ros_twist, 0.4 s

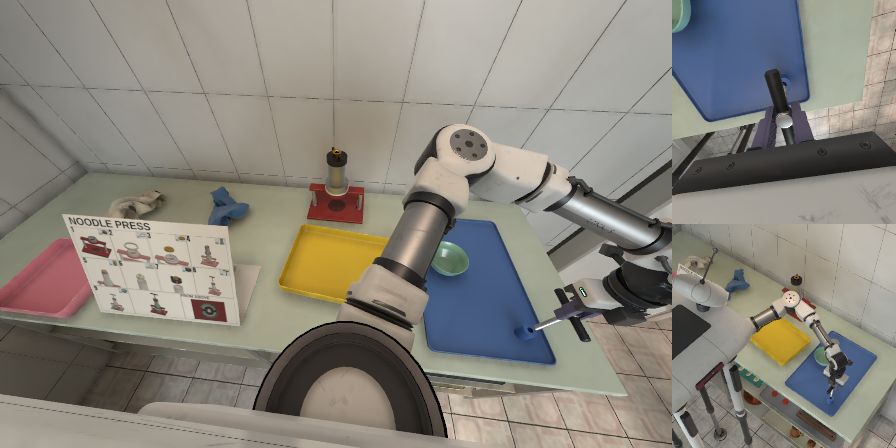R 460 -480 972, 0 0 -100, -1 -100 0, 21. Base. Camera 246 8 1473, 64 7 -77, 11 -99 0

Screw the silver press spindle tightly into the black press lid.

twist: {linear: {x: 0.015, y: 0.019, z: 0.010}, angular: {x: 0.00, y: 0.00, z: 0.06}}
gripper: {position: 0.014}
cmd_vel: {linear: {x: 0.000, y: 0.000}, angular: {z: 0.000}}
